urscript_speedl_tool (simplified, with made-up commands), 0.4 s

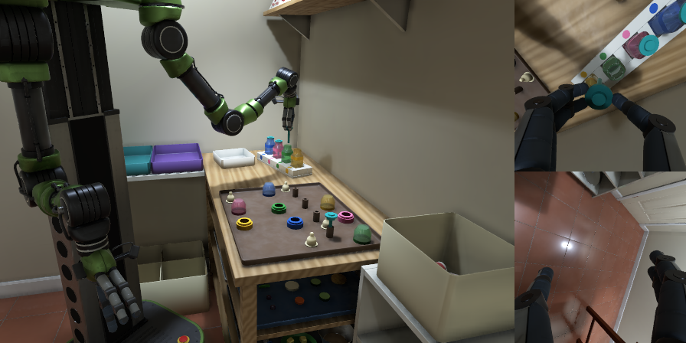R -268 494 554, 46 73 -50, 50 -68 -54, 126, tips 0 -75 146, 12 74 147, -12 74 147. L 150 327 1615, -1 100 -1, 34 1 94, 30, tips 0 24 145, 12 -24 146, -12 -24 146. Base. Camera 1350, 0 32 95, 100 0 0

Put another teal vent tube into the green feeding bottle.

right: speedl(in_tool([0.001, 0.000, 0.000, 0.00, 0.00, 0.00]), a=5)
right: rq_move(0)
right: set_thumb([0.000, 0.000, 0.000])
right: set_index([0.000, 0.000, 0.000])
right: set_middle([0.000, 0.000, 0.000])
left: speedl(in_tool([0.022, 0.056, 0.029, 0.00, 0.00, -0.03]), a=5)
left: rq_move(224)
left: set_thumb([0.000, 0.000, 0.000])
left: set_index([0.000, 0.000, 0.000])
left: set_middle([0.000, 0.000, 0.000])
set_base([0.000, 0.000, 0.000])
